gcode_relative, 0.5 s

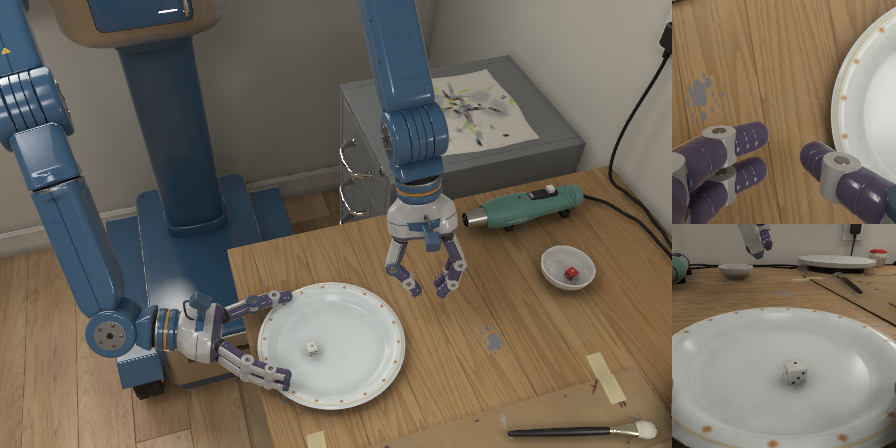R 668 97 32, 26 96 -15, 97 -25 8, 126, tips 0 -75 146, 12 74 147, -12 74 147. L 686 312 96, 32 6 -95, -21 -97 -13, 18, tips 0 18 145, 12 -17 147, -12 -17 147. Camera 1182 30 823, -65 19 -73, 28 96 0

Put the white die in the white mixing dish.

T1 M100 (thumb) 0.0 0.2 -0.9
T2 G91 G1 X4.2 Y-118.2 Z1.3 A-0.1 B0.0 C-5.3 S17.7
